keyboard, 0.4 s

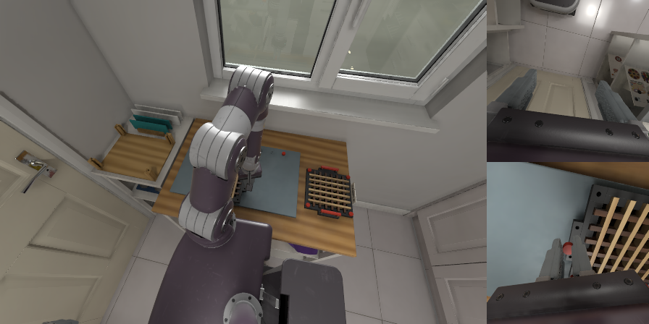R 24 772 379, 0 100 1, -99 0 -16, 17. L -463 645 -148, 0 100 0, -18 0 -98, 94. Base. Head -80 58. Camera 850, 0 85 53, 100 0 0

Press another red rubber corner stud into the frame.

R> a39 f6 s58 q20 x17
